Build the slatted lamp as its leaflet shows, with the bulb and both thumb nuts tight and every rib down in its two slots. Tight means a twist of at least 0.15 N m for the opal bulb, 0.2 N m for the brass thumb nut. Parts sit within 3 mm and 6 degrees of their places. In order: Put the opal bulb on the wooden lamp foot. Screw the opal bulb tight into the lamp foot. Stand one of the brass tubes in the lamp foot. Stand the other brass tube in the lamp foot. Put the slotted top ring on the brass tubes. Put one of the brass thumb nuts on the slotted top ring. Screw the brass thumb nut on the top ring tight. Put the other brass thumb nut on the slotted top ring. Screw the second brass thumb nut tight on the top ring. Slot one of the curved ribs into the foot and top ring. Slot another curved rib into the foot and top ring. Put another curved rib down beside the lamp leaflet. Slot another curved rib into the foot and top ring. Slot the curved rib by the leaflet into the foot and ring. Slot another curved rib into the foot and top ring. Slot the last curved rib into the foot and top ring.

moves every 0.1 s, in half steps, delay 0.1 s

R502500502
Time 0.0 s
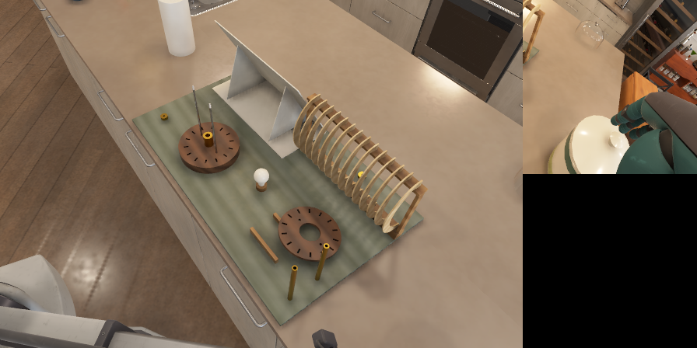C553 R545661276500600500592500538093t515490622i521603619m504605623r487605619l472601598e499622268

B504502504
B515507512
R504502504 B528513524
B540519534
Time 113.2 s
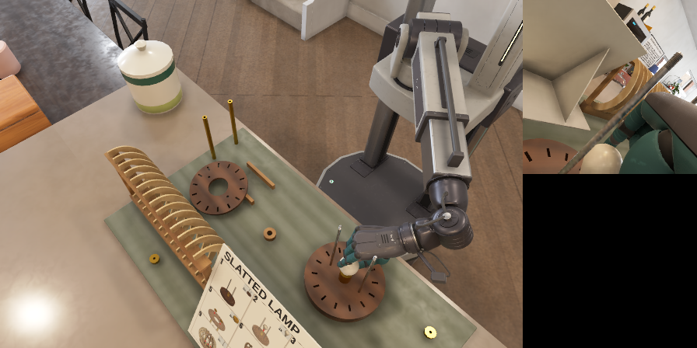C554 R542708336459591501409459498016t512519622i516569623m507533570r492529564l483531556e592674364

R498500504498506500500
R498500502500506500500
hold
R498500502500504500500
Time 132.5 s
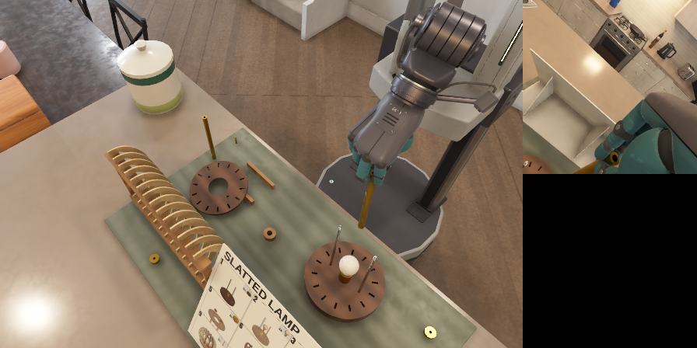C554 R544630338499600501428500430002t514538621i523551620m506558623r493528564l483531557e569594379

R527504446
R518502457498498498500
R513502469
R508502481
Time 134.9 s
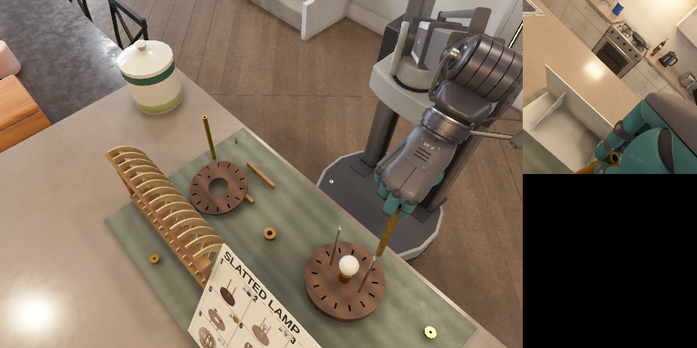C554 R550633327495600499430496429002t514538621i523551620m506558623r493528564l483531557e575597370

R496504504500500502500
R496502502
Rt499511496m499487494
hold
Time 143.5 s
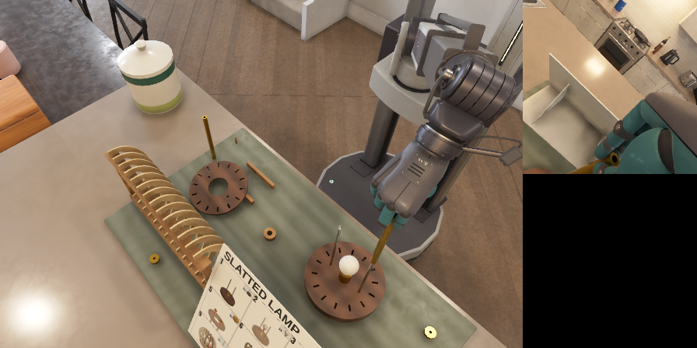C554 R549642327495600502430498429002t515537622i523552620m505557623r493528564l483531557e575604369

R498550500
R498556500
R498558502t497512495m501488494
R498558502
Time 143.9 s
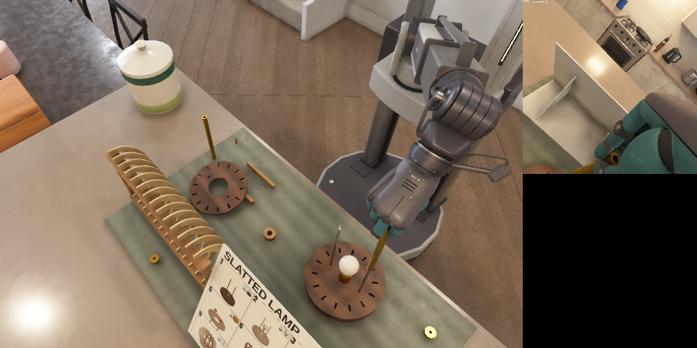C554 R549655327495600502430498429002t515538622i523552620m506557623r493528564l483531557e576614370

R498560502
R498560502m499489495
R498560502
R496558500
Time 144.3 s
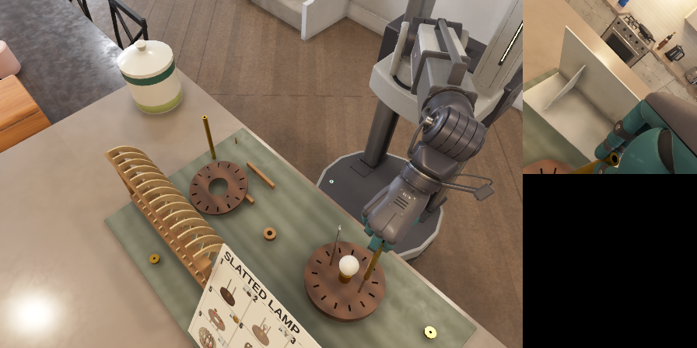C554 R550666327495600502430498429002t515537622i523552620m507557623r493528564l483531557e576626371

R496558500m499487494
R494558501
R494552499
R496546500
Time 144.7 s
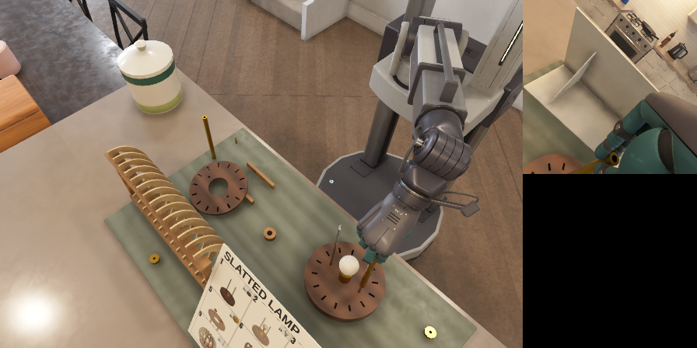C554 R549678327495600502430498429003t514537622i523552620m508557623r493528564l483531557e576636371

R496532500
R498520500
hold
R496502502
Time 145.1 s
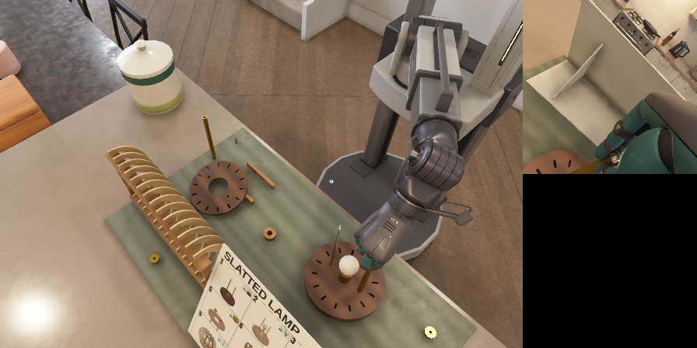C554 R549683327495600502430498429003t514536622i523552620m508557623r493528564l483531557e576640371

hold
hold
R496500500
R498504500t499514494
R498508500502500500500
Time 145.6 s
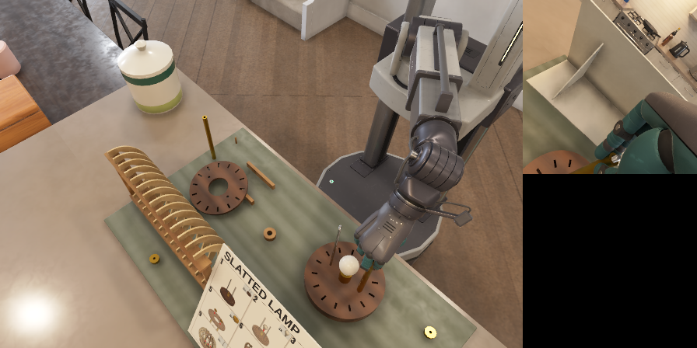C554 R549684327495600502430498429003t514536622i523552620m508557623r493528564l483531557e576641371

R498508502
R498508502
R496510502
R496510500
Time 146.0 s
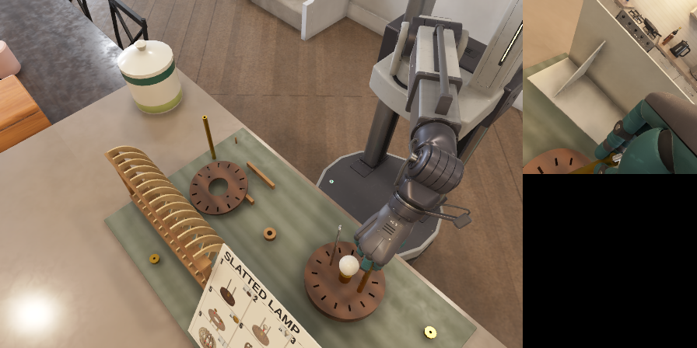C554 R549685327495600503430498429003t514536622i523552620m508557623r493528564l483531557e576642371

R496508500
R498506502
R498504502
Rt500514494
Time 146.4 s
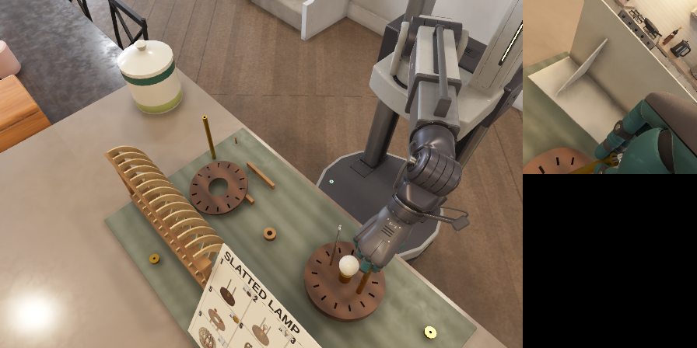C554 R549687327495600503430498429003t514536622i523552620m508557623r493528564l483531557e576643371

R498500500
hold
hold
R496500502
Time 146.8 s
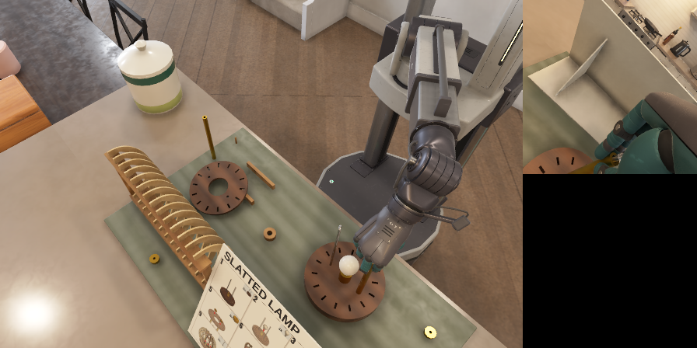C554 R549687327495600503430498429003t515536621i523552620m508557623r493528564l483531557e576643371

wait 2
Rt500513495m498488494
Rt500506498m499495498r500500499
Rt500499500m500501500r499500500
Ri500501500r499500500
Rm500501500r500500499
Rt500499500i500502501r500500499
Rt500498500i500503501m500502500
Rt500494500i500508502m500506499r500500502l500500502
Rt500491500i501516502m499509499r499501505
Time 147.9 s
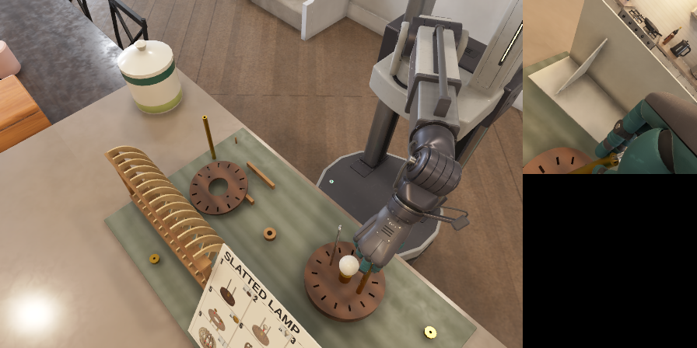C554 R549687327495600503430498429011t515532622i523556621m508561623r493528565l483531557e576643371

R498500500t500490500i500515501m499510499r499501505l499501507
Rt500494500i500509500m499506500r499502510l500500508
Rt500498500l500501509
Rt500501500r500502506l500501506
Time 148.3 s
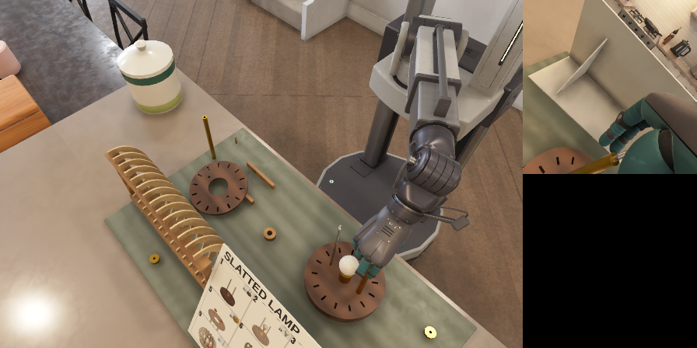C554 R549687327495600503430498429031t515524622i523570623m507570623r492530575l482531566e576643371

Rm499500500l500502505
Rr500501501l500501502
Rr500500501l500501502
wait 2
R498494502
R498488502
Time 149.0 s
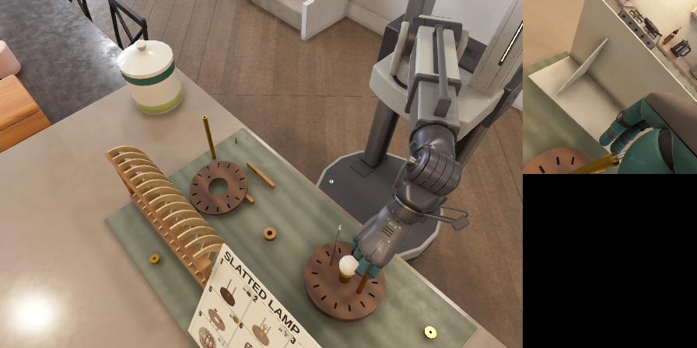C554 R549686327495600503430498429030t515525622i523570623m506570623r492531578l482533570e576643371

R498474500
R498458500
R498446504
R493446509
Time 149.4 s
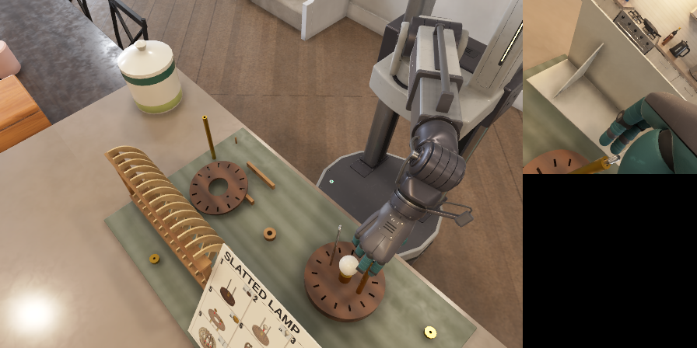C554 R549680327495600503430498429030t515525622i523570623m506570623r492531578l482533570e576636371

R474446526
R451450550
R440462565
R440480569500502498500
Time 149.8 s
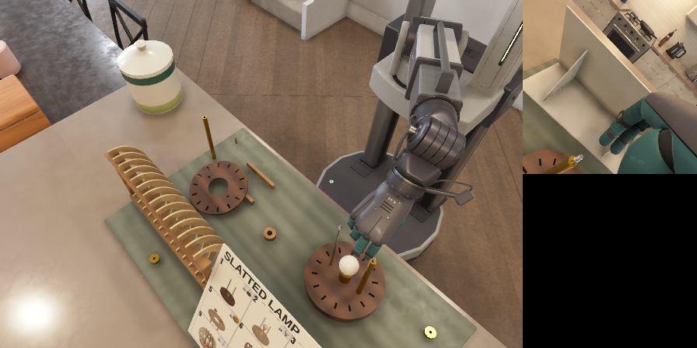C554 R543669334495600503430498429030t515525622i523570623m506570623r492531578l482533570e570628379

R440492569500504498500
R440498567500504500500
R438502569500504500500
R436502568500504500500
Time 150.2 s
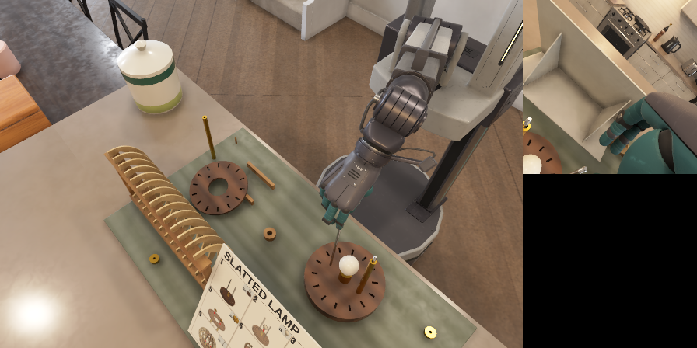C554 R531668348496600502428498430030t515525622i523570623m506570623r492531578l482533570e560628391

R433502572500504498500
R433502570500504498500
R433502572500506498500
R433502572
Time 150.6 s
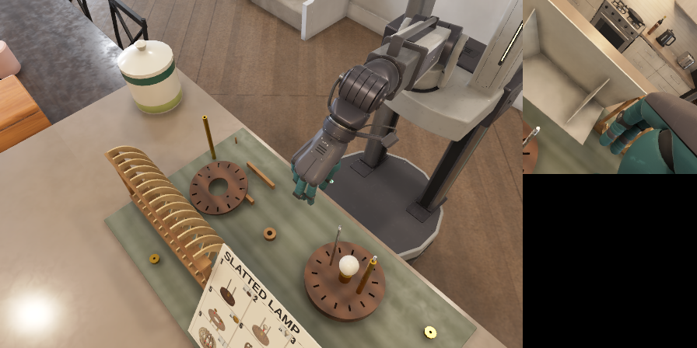C554 R518668363497600502426499433030t515525622i523570623m506570623r492531578l482533570e550628404

R433502574500504500500
R433504572500504500500
R433504572500506500500
R433504570
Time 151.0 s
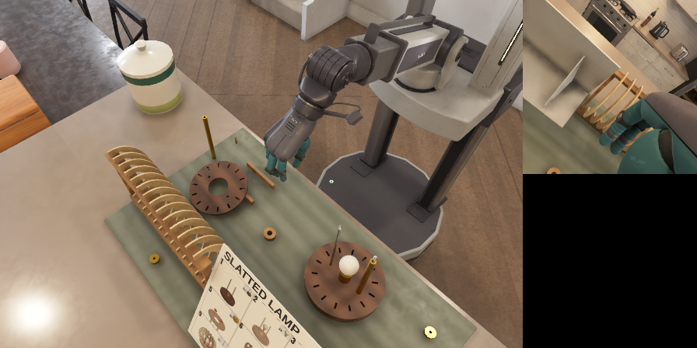C554 R505669379498600501424499435030t515525622i523570623m506570623r492531578l482533570e539629417

R435504570500504498500
R437506571500504498500
R435506572500504500500
R435504570500504500500
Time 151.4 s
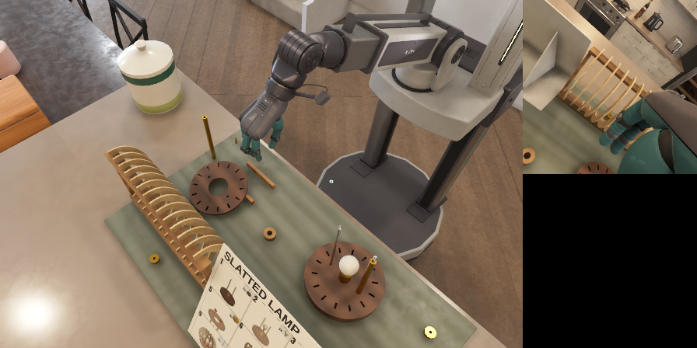C554 R492670394499600501422500437030t515525622i523570623m506570623r492531578l482533570e529630429

R437504571500506500500
R440506569
R440506567500504500500
R442508563500504498500
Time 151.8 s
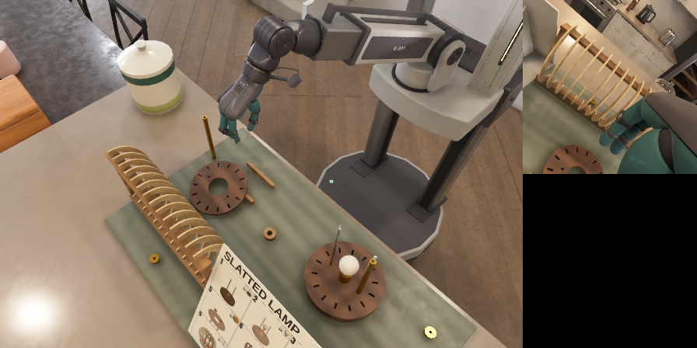C554 R478671410499600500420500440030t515525622i523570623m506570623r492531578l482533570e519630441

R442508561500504498500
R442506561500506500500
R442510561
R442518565500502500500
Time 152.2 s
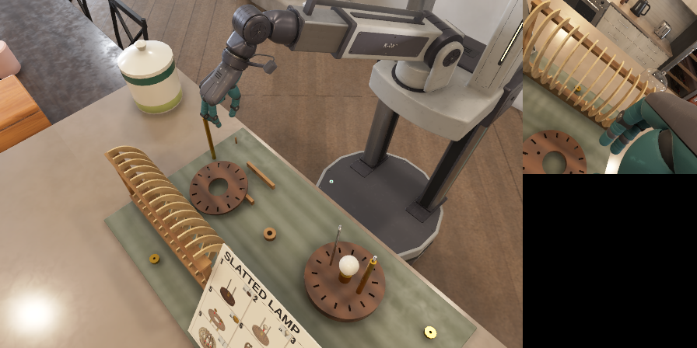C554 R468672422500600500418500442030t515525622i523570623m506570623r492531578l482533570e508631451

R440534567
R440550565
R453562552
R471562534
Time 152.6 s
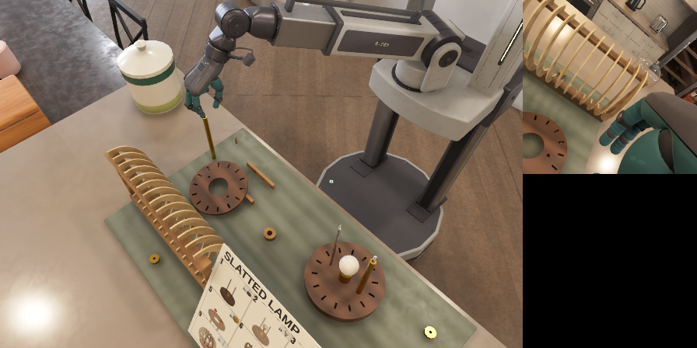C554 R456680435501600499418500442030t515525622i523570623m506570623r492531578l482533570e498639462

R487556515
R495550506
R500538500
R500524500
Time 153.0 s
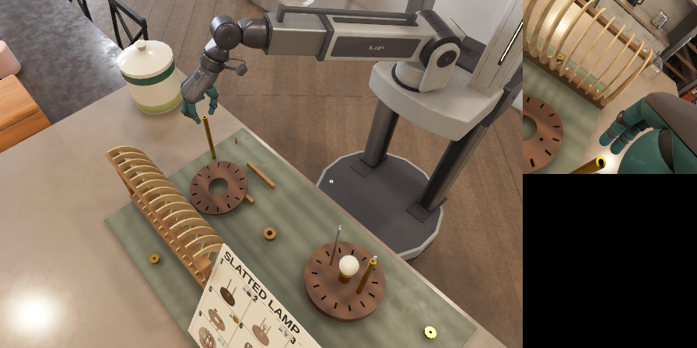C554 R453692439501600499418500442030t515525622i523570623m506570623r492531578l482533570e497648464

R500512500
hold
hold
R498500498
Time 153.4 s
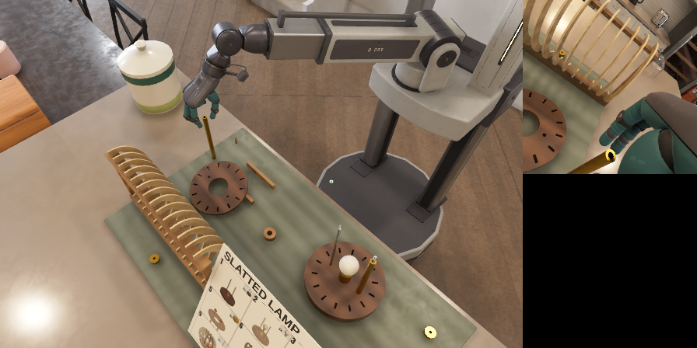C554 R453694439500600500418500442030t515525622i523570623m506570623r492531578l482533570e498649464

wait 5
R500502498
hold
R500500498
hold
hold
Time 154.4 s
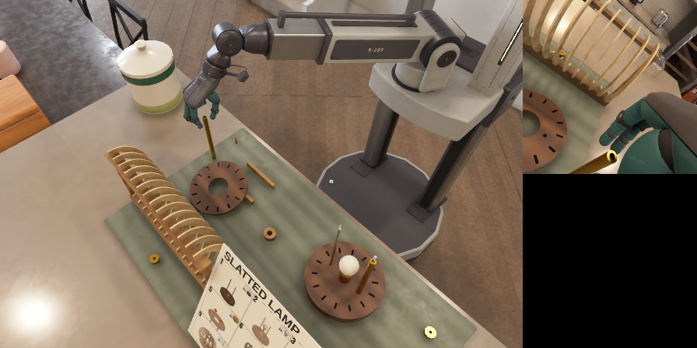C554 R454694439500600500418500442030t515525622i523570623m506570623r492531578l482533570e498649463

Rt500502500m500498500
Rt500505500i500498500m500496500
Rm500496500
Rt500504500m500496500
Rt500504500i500498500m500496500
Ri500498500m500496500
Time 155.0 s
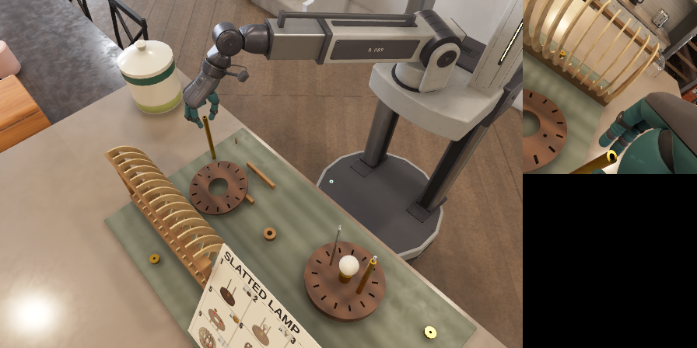C554 R454694439500600500418500442020t515531622i523568623m506565623r492531578l482533570e498649463

Rt500504500i500498500m500496500
Rt500504500i500498500m500496500
Ri500498500m500496500
Rt500503500i500498500m500495500
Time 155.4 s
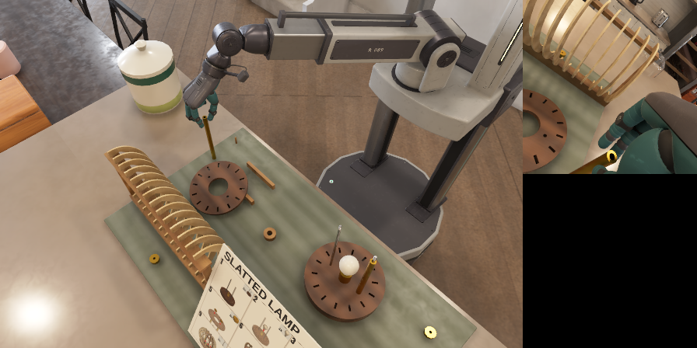C554 R454694439500600500418500442013t515535622i523565623m506560623r492531578l482533570e498649463

Rt500503500i500497500m500495500
Rt500501500m500497500
Rt500498500i500497500m500501500
Ri500497500
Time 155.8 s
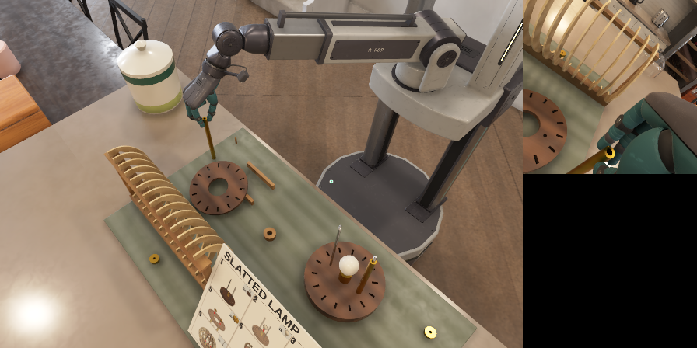C554 R454694439500600500418500442007t515537622i523563623m506556623r492531578l482533570e498649463

hold
Ri500496499m500501500
Ri500496499
hold
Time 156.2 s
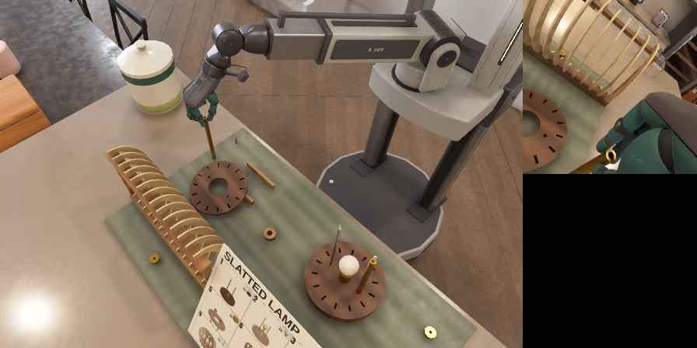C554 R454694439500600500418500442009t515534622i523559622m506558623r492531578l482533570e498649463

Ri500501500
hold
hold
hold
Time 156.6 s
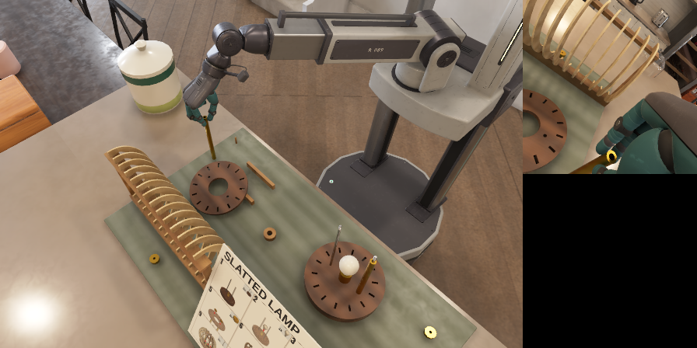C554 R454694439500600500418500442009t515534622i524559622m506558623r492531578l482533570e498649463

Ri500503501
Rt500506499m500497499r500500499
Rt500501500i500504501m500499500
Rt500503500i500499500m500496500
Rt500499500i500495499m500496500
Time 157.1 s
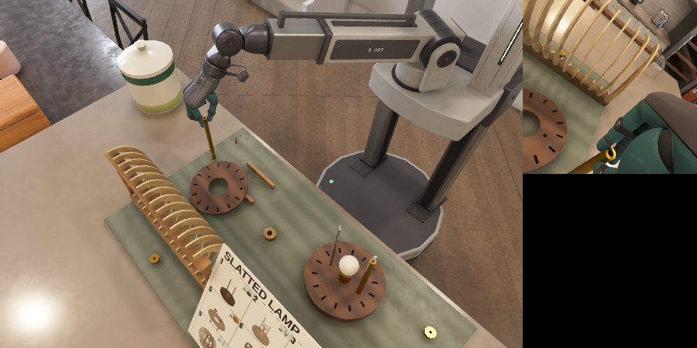C554 R454694439500600500418500442008t515536622i524562623m506557623r492531578l482533570e498649463

Rm500495500
Ri500495499m500499500
Rt500507498i499500500m500499499
Rt501513496i499498500m500497498r500499496l501499497
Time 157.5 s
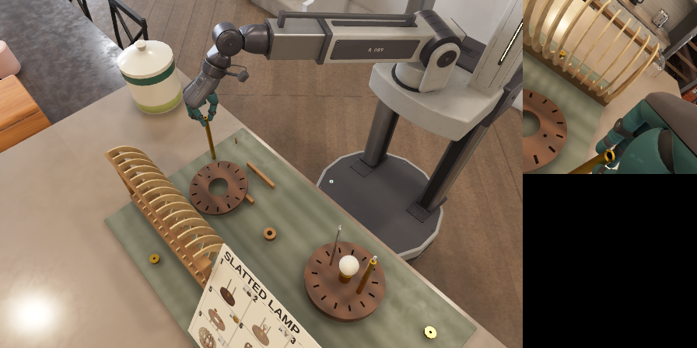C554 R454694439500600500418500442006t515535622i524558622m506554623r492531578l482533570e498649463

Rt502518494i499496499m500494497l501499496
Rt502515494i499493498r500499496l502499496
Ri499491498m499494497r500499496l502500496
Ri498489497m499497499r500499496l501500496
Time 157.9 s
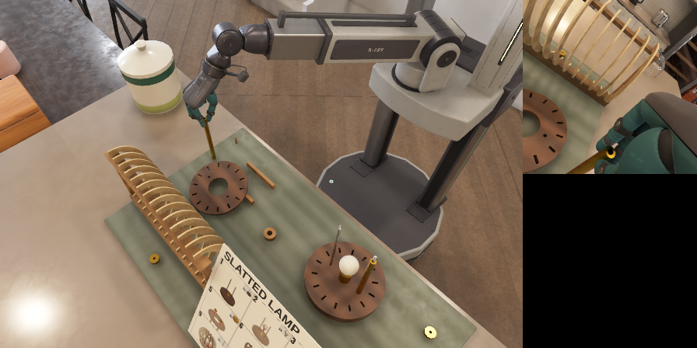C554 R454694439500600500418500442000t515540621i524561623m506549621r492530574l483531565e498649463

Ri498488497m500499500r500499496l501499496
Rt502509497i498491497m501502501r500499496l500499496
Rt503508497i498492498r500499496l501500496
Ri498493498m500502501r500499496l500500497
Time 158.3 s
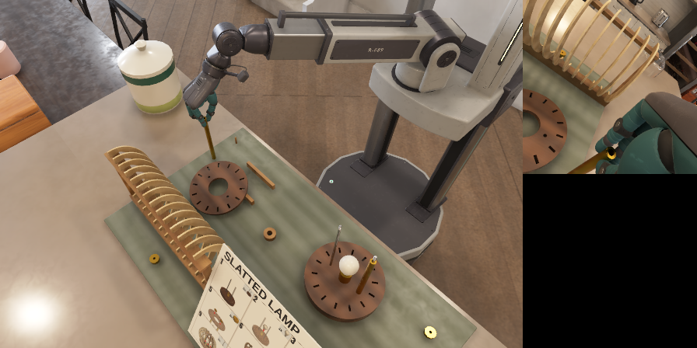C554 R454694439500600500418500442000t514540621i525559622m506549621r492529569l483531560e498649463

Rr500499496l500500497
Rm500502501r500500496l500500498
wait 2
Rt504509497r500500497
hold
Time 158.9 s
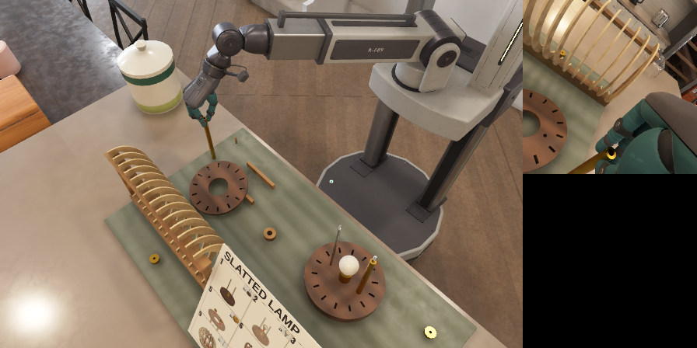C554 R454694439500600500418500442000t515540621i524559622m506549621r492528564l483531556e498649463

hold
hold
hold
hold
Ri498492498m500503502
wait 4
R498496498
R498490498
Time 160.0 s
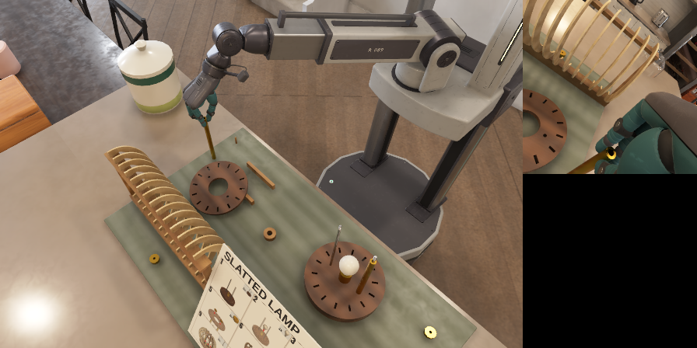C554 R454694439500600500418500442000t515540621i524559622m506551622r492528564l483531556e498649463

R498480500
R500472502
R498460502
R498450498t504510496i498491498m501500500
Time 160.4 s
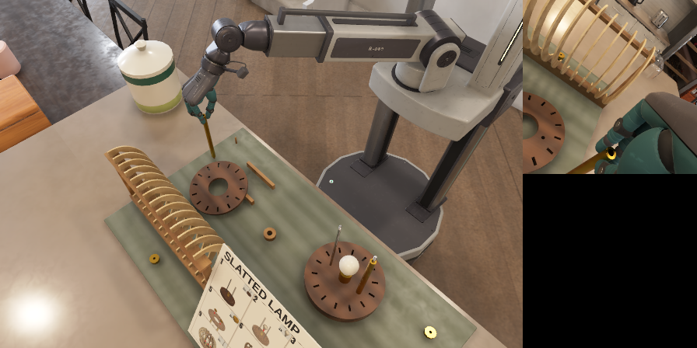C554 R454689439500600500418500442000t515540621i524559622m506551622r492528564l483531556e498644464

R503440492t504512495i497490497m500499499
R511434485t504513494i497489497
R522428474
R529426462m500501500
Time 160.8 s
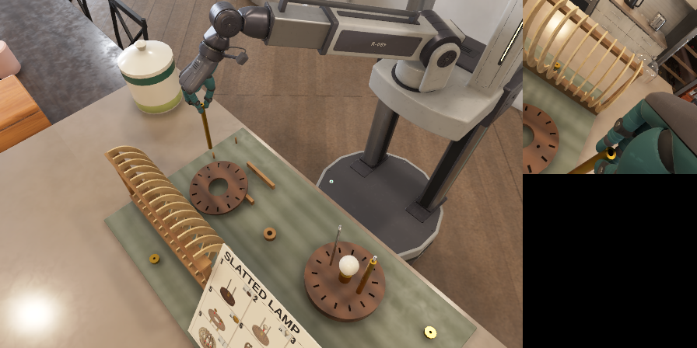C554 R455676437500600500418500442000t515540621i524559622m506550621r492528564l483531556e499633461

R534428455i498490497
R534434453
R536444455
R538450455500498498500
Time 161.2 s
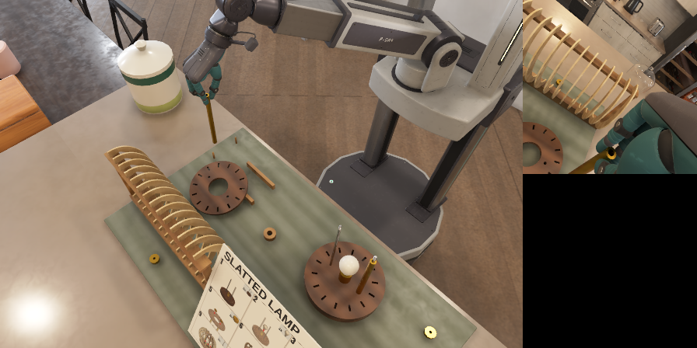C554 R464661427500600500418500443000t516540621i524559622m506550621r492528564l483531556e505621453

R541450451500496498500
R543448448500496500500
R545450446500496500500
R547450444500496500500
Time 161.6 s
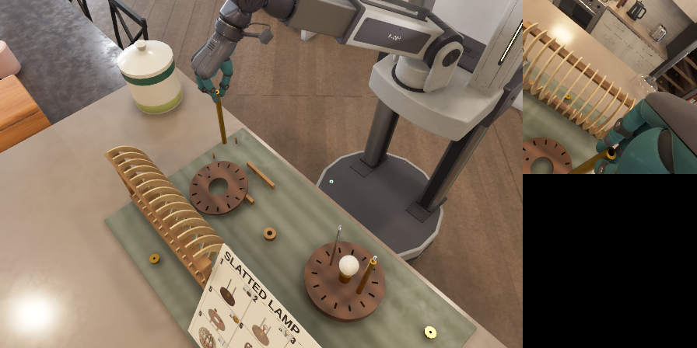C554 R472651417500600500419500441000t516540621i524559622m506550621r492528564l483531556e513612444

R547454442498494500500
R551456442
R551458442500496498500m501501501
R551460442500496498500
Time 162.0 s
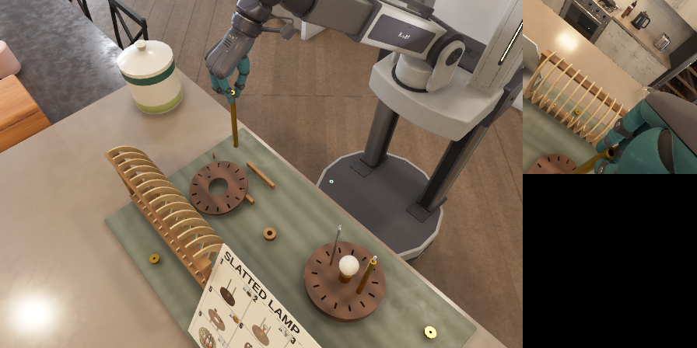C554 R482641405500600500421500438000t516540621i524559622m506550621r492528564l483531556e521604435

R552464440500494498500
R552466438
R552472438500496500500
R554476435498496500500
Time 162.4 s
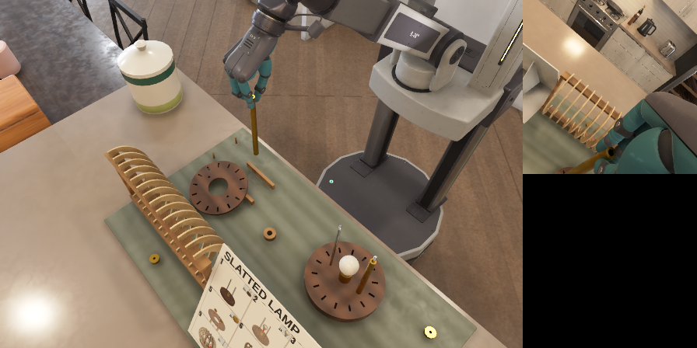C554 R494634393500600501423501436000t516540621i524559622m506550622r492528564l483531556e530598424

R554482435498496500500
R554488435500496498500
R552494438500496498500
R552498440498496500500
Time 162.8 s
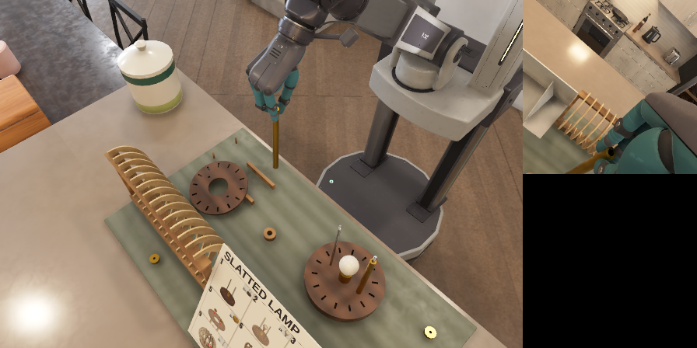C554 R507631377500600501425501434000t516540621i524559622m506550622r492528564l483531556e539595413

R549500442498496500500
R552502438
R552504438500496498500
R552504438
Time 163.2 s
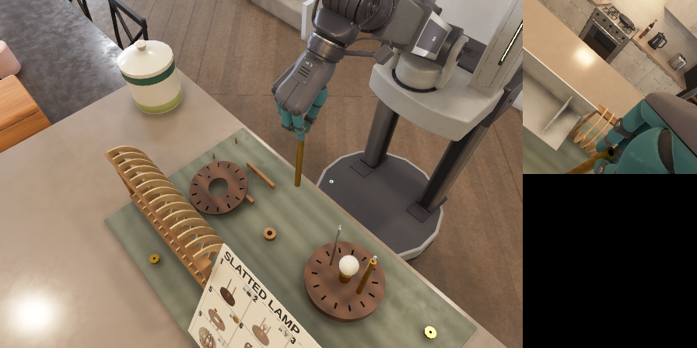C554 R517631366500600500426500432000t516540621i524559622m506550622r492528564l483531556e548595402

R552500440500496500500
R547498444498496500500t502513495i498489497m500502501
R543500452
R534502459
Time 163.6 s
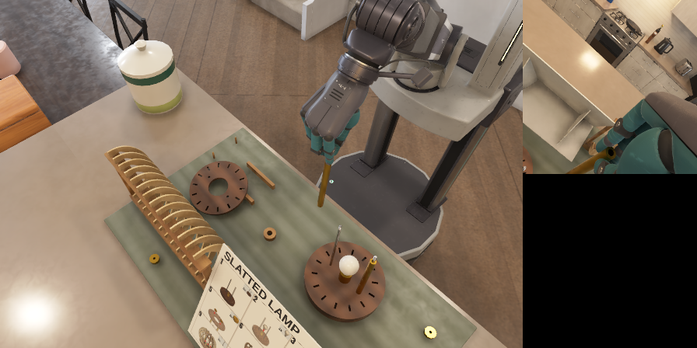C554 R528631353500600500428500430000t516540621i524559622m506550622r492528564l483531556e556595392

R527502466500498500500
R523502472
R514502483
R507500491498498498500
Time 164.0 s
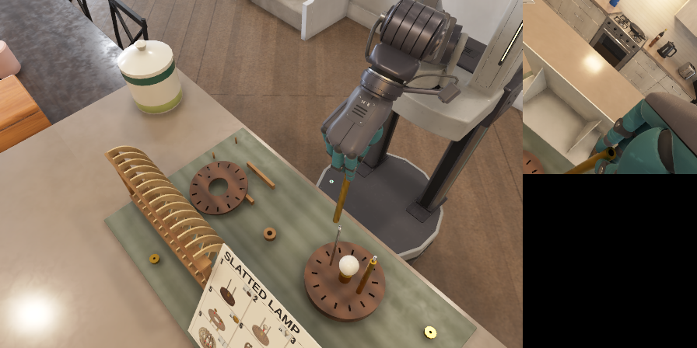C554 R534632346500600500429500430000t515540621i524559622m506551622r492528564l483531556e561596386

hold
hold
hold
R498500500
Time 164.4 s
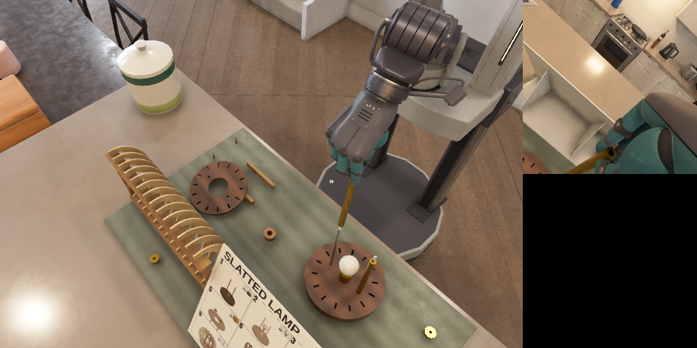C554 R535632345501600500429500429000t515540621i524559622m506551622r492528564l483531556e561596386

hold
hold
hold
hold
